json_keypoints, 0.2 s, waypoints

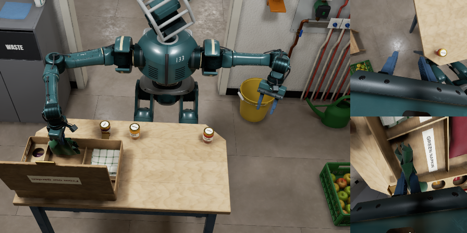R 453 -461 131, -3 1 -100, 100 -9 -3, 9. L 369 441 301, 34 -16 -93, -43 -90 0, 50. Base. Camera 1552 27 1586, -66 1 -75, -2 100 3
{"right": {"points": [457.3, -461.8, 250.9, 439.0, -459.7, 131.5, 467.7, -462.3, 130.5]}, "left": {"points": [327.3, 459.8, 412.2, 353.6, 409.0, 301.1, 383.5, 472.1, 301.3]}, "base": [0.0, 0.0, 0.000]}

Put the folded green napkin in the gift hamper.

{"right": {"points": [461.2, -466.9, 232.6, 444.3, -464.9, 113.1, 470.2, -467.3, 112.3]}, "left": {"points": [328.3, 459.6, 412.6, 354.0, 408.8, 301.3, 383.7, 472.1, 301.3]}, "base": [-0.1, 0.0, -0.001]}
